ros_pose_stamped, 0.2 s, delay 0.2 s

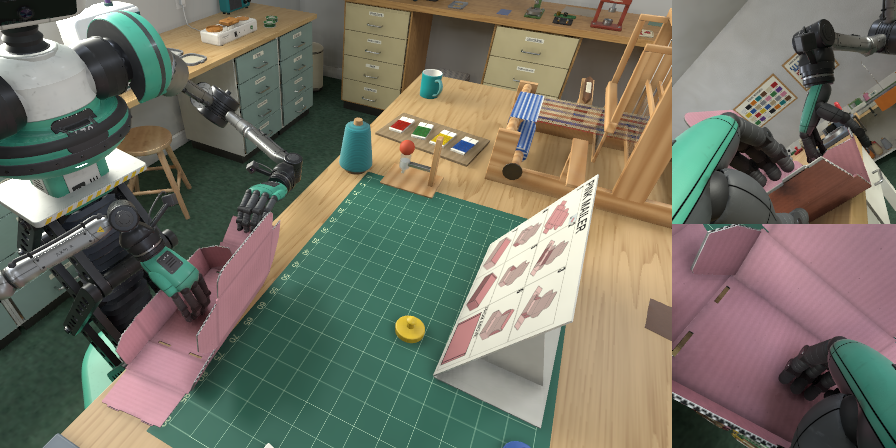R 380 -56 902, -13 -1 -99, 98 15 -13, 62, tips 15 8 125, 20 86 125, 4 84 125, -12 84 122, -28 88 110. L 378 146 951, 16 -77 -62, -12 61 -78, 34, tips 15 -23 125, 21 -71 125, 4 -72 125, -12 -72 122, -28 -74 110. Base. Camera 949 -414 1615, -39 66 -64, 85 53 3
right_pose: {position: {x: 0.3799, y: -0.0564, z: 0.9024}, orientation: {x: -0.650, y: -0.757, z: 0.048, w: 0.045}}
right_gripper: {position: 0.0623}
right_thumb: {thumb_x: 0.0150, thumb_y: 0.0079, thumb_z: 0.1245}
right_index: {index_x: 0.0203, index_y: 0.0863, index_z: 0.1254}
right_middle: {middle_x: 0.0036, middle_y: 0.0842, middle_z: 0.1254}
right_ring: {ring_x: -0.0122, ring_y: 0.0843, ring_z: 0.1218}
right_little: {little_x: -0.0282, little_y: 0.0876, little_z: 0.1095}
left_pose: {position: {x: 0.3783, y: 0.1463, z: 0.9507}, orientation: {x: -0.087, y: 0.896, z: -0.433, w: 0.046}}
left_gripper: {position: 0.0336}
left_thumb: {thumb_x: 0.0147, thumb_y: -0.0227, thumb_z: 0.1247}
left_index: {index_x: 0.0207, index_y: -0.0711, index_z: 0.1254}
left_middle: {middle_x: 0.0039, middle_y: -0.0716, middle_z: 0.1255}
left_ring: {ring_x: -0.0125, ring_y: -0.0718, ring_z: 0.1218}
left_little: {little_x: -0.0280, little_y: -0.0745, little_z: 0.1096}
base: {forward: 0.0000, left: 0.0000, turn_left: 0.000}

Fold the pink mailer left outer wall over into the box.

right_pose: {position: {x: 0.3756, y: -0.0579, z: 0.8907}, orientation: {x: -0.648, y: -0.756, z: 0.067, w: 0.055}}
right_gripper: {position: 0.0734}
right_thumb: {thumb_x: 0.0149, thumb_y: 0.0029, thumb_z: 0.1246}
right_index: {index_x: 0.0213, index_y: 0.0917, index_z: 0.1255}
right_middle: {middle_x: 0.0037, middle_y: 0.0916, middle_z: 0.1249}
right_ring: {ring_x: -0.0121, ring_y: 0.0912, ring_z: 0.1213}
right_little: {little_x: -0.0277, little_y: 0.0920, little_z: 0.1084}
left_pose: {position: {x: 0.3836, y: 0.1269, z: 0.9338}, orientation: {x: -0.088, y: 0.896, z: -0.433, w: 0.046}}
left_gripper: {position: 0.0339}
left_thumb: {thumb_x: 0.0148, thumb_y: -0.0225, thumb_z: 0.1247}
left_index: {index_x: 0.0206, index_y: -0.0713, index_z: 0.1254}
left_middle: {middle_x: 0.0039, middle_y: -0.0715, middle_z: 0.1257}
left_ring: {ring_x: -0.0125, ring_y: -0.0717, ring_z: 0.1219}
left_little: {little_x: -0.0279, little_y: -0.0746, little_z: 0.1096}
